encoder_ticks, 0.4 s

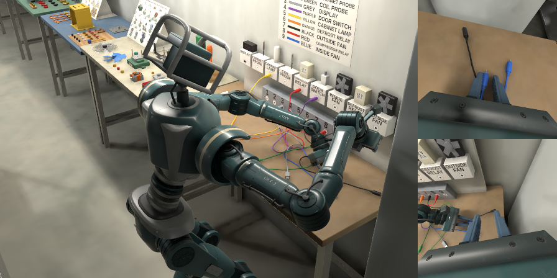R joints 100 88 -78 117 -93 67 19, 476 -379 249, 69 15 -71, 22 -98 0, 30. L joints 79 -12 -96 46 -62 46 -50, 503 -244 21, -4 -71 -71, -100 6 0, 22. Torso joints 328. Base. Camera -543 -1132 1021, 43 73 -53, 85 -52 -4
3189,3045,1160,3375,985,2812,2262,30,2944,1914,960,2577,1338,2566,1476,22,328,0,0,2048

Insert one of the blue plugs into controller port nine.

3189,3045,1160,3375,986,2812,2261,30,2942,1928,945,2618,1325,2541,1502,32,328,0,0,2048
